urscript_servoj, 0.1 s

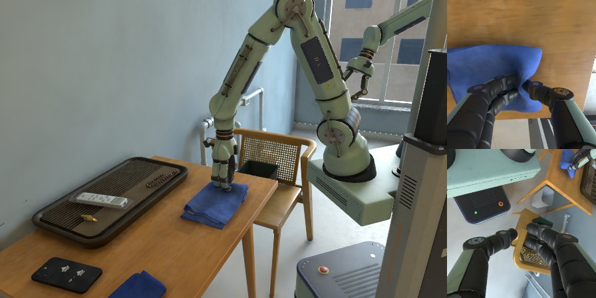R joints -37 6 -19 125 -2 64 -73, 380 -45 993, -12 49 -86, 45 80 39, 16, tips 0 -19 176, 15 19 178, -15 19 178. L joints 41 1 -27 132 -23 34 71, 184 574 800, 0 0 -100, 71 -70 0, 6, tips 0 13 177, 15 -16 178, -15 -16 178. Torso joints 400. Camera -782 873 1384, 87 -26 -41, -30 -95 -4
servoj([-0.6384, 0.1042, -0.3350, 2.1730, -0.0268, 1.1231, -1.2810]) # right
rq_move(229) # right
set_thumb([0.000, -0.019, 0.176]) # right
set_index([0.015, 0.019, 0.178]) # right
set_middle([-0.015, 0.019, 0.178]) # right
servoj([0.7114, 0.0169, -0.4737, 2.3113, -0.4076, 0.5869, 1.2340]) # left
rq_move(245) # left
set_thumb([0.000, 0.013, 0.177]) # left
set_index([0.015, -0.016, 0.178]) # left
set_middle([-0.015, -0.016, 0.178]) # left
set_torso([0.400])

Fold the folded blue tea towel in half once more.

servoj([-0.6381, 0.1046, -0.3350, 2.1727, -0.0264, 1.1234, -1.2818]) # right
set_index([0.015, 0.018, 0.178]) # right
servoj([0.6836, 0.0348, -0.4544, 2.3436, -0.4253, 0.5419, 1.3260]) # left
rq_move(255) # left
set_thumb([0.000, 0.001, 0.172]) # left
set_index([0.015, -0.006, 0.175]) # left
set_middle([-0.015, -0.006, 0.175]) # left
